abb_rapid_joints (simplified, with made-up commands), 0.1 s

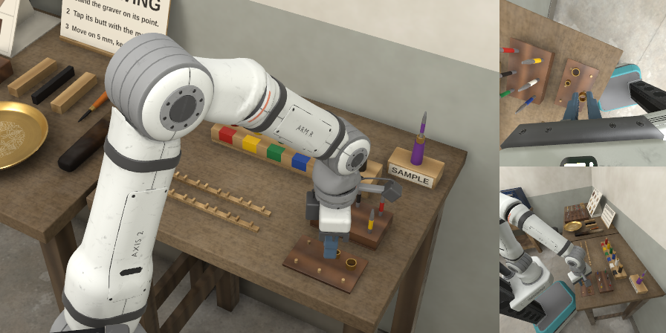R joints 61 14 122 0 45 40, 264 -365 71, 0 0 -100, -98 19 0, 14. Torso joints 380. Base. Camera -566 -135 1039, 73 -8 -68, -12 -99 -1
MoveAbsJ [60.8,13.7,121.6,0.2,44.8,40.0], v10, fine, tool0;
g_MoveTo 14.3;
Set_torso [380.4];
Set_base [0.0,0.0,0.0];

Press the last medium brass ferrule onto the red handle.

MoveAbsJ [53.6,13.5,117.6,0.2,48.9,38.3], v300, fine, tool0;
g_MoveTo 7.0;
